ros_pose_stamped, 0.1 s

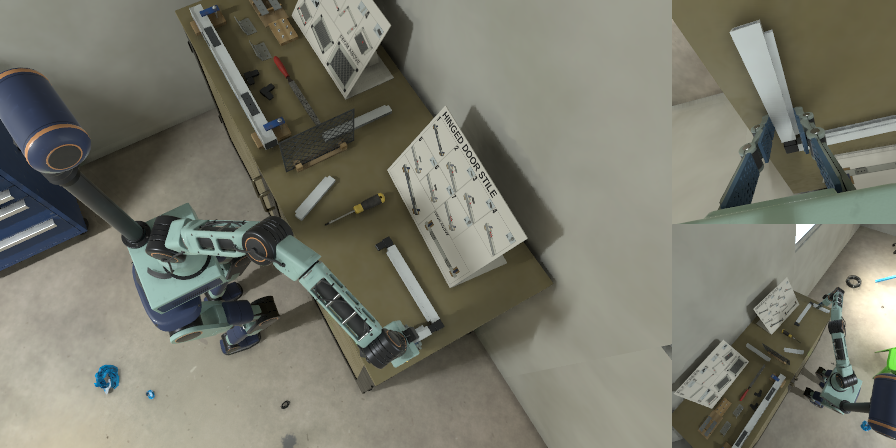R 492 -529 26, 42 1 -91, -2 100 0, 32. Base. Camera 234 -600 1355, 16 33 -93, 88 -47 -1
pose: {position: {x: 0.4922, y: -0.5285, z: 0.0261}, orientation: {x: -0.008, y: 0.977, z: 0.003, w: 0.214}}
gripper: {position: 0.0320}
base: {forward: 0.0000, left: 0.0000, turn_left: 0.000}

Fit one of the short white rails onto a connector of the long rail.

pose: {position: {x: 0.5011, y: -0.5282, z: 0.0251}, orientation: {x: -0.008, y: 0.977, z: 0.002, w: 0.213}}
gripper: {position: 0.0000}
base: {forward: 0.0001, left: 0.0000, turn_left: 0.000}
